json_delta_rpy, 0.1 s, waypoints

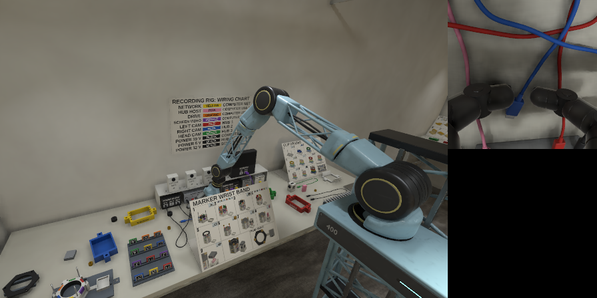R 265 -722 810, 16 -14 -98, 99 5 16, 18, tips 0 -22 158, 30 125 157, 0 19 160, -30 125 157. Base. Camera 704 221 1636, -44 -81 -39, -89 46 5

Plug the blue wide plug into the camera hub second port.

{"arm": {"position": {"x": -0.5, "y": -2.3, "z": 21.1}, "grip": 0.10, "thumb": {"thumb_x": 0.0, "thumb_y": 0.4, "thumb_z": 0.3}, "index": {"index_x": 0.0, "index_y": 0.2, "index_z": 0.4}, "middle": {"middle_x": 0.0, "middle_y": -0.7, "middle_z": 0.2}, "ring": {"ring_x": 0.0, "ring_y": 0.1, "ring_z": -0.1}}, "base": {"forward": -0.5, "left": 0.0, "turn_left": 0.0}}
